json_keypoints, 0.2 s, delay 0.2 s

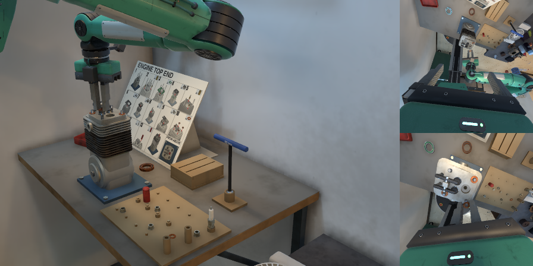R 359 -122 252, 0 0 -100, 28 -96 0, 17. L 604 -60 558, -55 -7 -83, -1 -100 9, 110. Base. Camera -347 -987 610, 74 56 -38, 60 -80 -1
{"right": {"points": [359.2, -122.3, 372.5, 353.9, -104.8, 252.5, 364.2, -140.0, 252.5]}, "left": {"points": [669.7, -52.2, 658.2, 602.8, -125.1, 564.2, 604.3, 4.3, 552.7]}, "base": [0.0, 0.0, 0.000]}

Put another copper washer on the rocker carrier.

{"right": {"points": [358.2, -122.4, 360.9, 353.7, -106.5, 241.0, 362.9, -138.0, 240.9]}, "left": {"points": [669.6, -52.5, 658.2, 602.7, -125.4, 564.2, 604.1, 4.1, 552.7]}, "base": [0.1, 0.1, 0.000]}
